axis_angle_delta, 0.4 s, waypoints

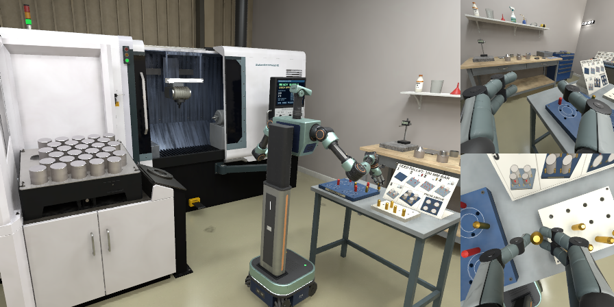R 485 -452 162, 39 -17 -90, -37 -93 1, 11, tips 0 -18 145, 12 11 146, -12 10 146. L 558 202 328, 80 -59 0, -59 -80 -1, 66, tips 0 42 145, 12 -41 147, -12 -41 147. Base. Camera -1686 -1492 926, 59 77 -25, 80 -60 2

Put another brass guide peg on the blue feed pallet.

right position: 3.3 8.8 -0.1; rotation: 0.00 0.03 1.00 27.7; gripper: 0.0; thumb: 0.0 0.7 -0.3; index: 0.0 -0.8 -0.3; middle: 0.0 -0.5 -0.2
left position: 0.0 0.0 0.0; gripper: 6.7; thumb: 0.0 0.1 0.0; index: 0.0 -0.1 0.0; middle: 0.0 -0.1 0.0
base: 0.0 0.0 0.0
